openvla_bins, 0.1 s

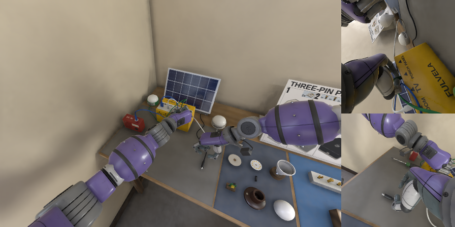R 141 178 566, -9 81 58, -91 -30 29, 11, tips 18 28 106, 17 66 108, 6 43 74, -10 40 66. L 52 -23 658, -3 -57 82, -100 4 0, 0, tips 15 -36 106, 19 -55 109, 7 -45 63, -10 -43 56. Base. Camera 574, 0 -69 -72

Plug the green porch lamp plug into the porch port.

128 128 128 128 128 128 31 128 128 128 128 128 128 128 128 128 128 128 128 128 128 128 128 128 128 0 128 128 128 128 128 128 128 128 128 128 128 128 128 128 128
